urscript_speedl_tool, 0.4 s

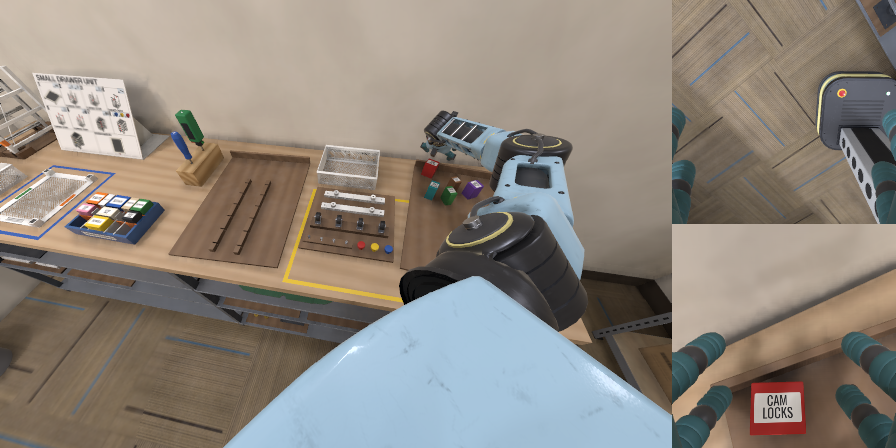R 388 499 726, 42 71 57, 80 0 -60, 68, tips 19 -42 131, 19 42 131, -19 42 131, -19 -42 131. L -536 255 -113, 0 100 0, 75 0 66, 112, tips 19 66 131, 19 -66 131, -19 -66 131, -19 66 131. Base. Head -42 53. Camera 1399, 0 80 60, 100 0 0

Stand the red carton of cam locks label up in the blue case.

speedl(in_tool([-0.001, -0.003, -0.002, 0.00, 0.00, 0.00]), a=5) # right
rq_move(100) # right
set_thumb([0.000, 0.000, 0.000]) # right
set_index([0.000, 0.000, 0.000]) # right
set_middle([0.000, 0.000, 0.000]) # right
set_ring([0.000, 0.000, 0.000]) # right
speedl(in_tool([0.004, -0.003, 0.002, 0.00, 0.00, 0.00]), a=5) # left
rq_move(0) # left
set_thumb([0.000, 0.000, 0.000]) # left
set_index([0.000, 0.000, 0.000]) # left
set_middle([0.000, 0.000, 0.000]) # left
set_ring([0.000, 0.000, 0.000]) # left
set_base([0.001, 0.001, 0.001])
set_head([0.00, 0.00])
